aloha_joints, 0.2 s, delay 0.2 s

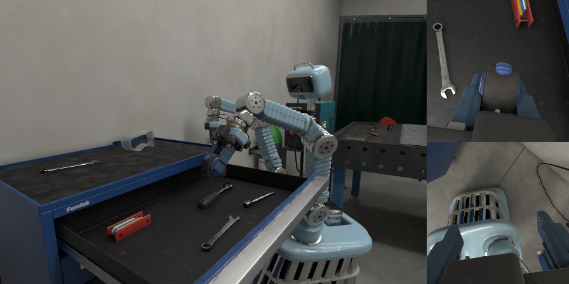R joints -22 8 1 73 -19 106 19, 425 -202 914, 0 0 -100, 0 -100 0, 94. L joints 10 3 7 64 -35 70 20, 525 468 983, 58 34 -74, 51 -86 1, 36. Torso joints 253. Camera 624 1164 1190, -14 -97 -19, -99 15 -2
[0.173, 0.056, 0.123, 1.126, -0.619, 1.222, 0.347, 0.39, -0.380, 0.146, 0.022, 1.272, -0.337, 1.850, 0.328, 1.00, 0.253]

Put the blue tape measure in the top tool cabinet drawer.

[0.216, 0.152, 0.072, 1.062, -0.664, 1.181, 0.439, 0.00, -0.380, 0.145, 0.022, 1.272, -0.338, 1.850, 0.329, 1.00, 0.253]
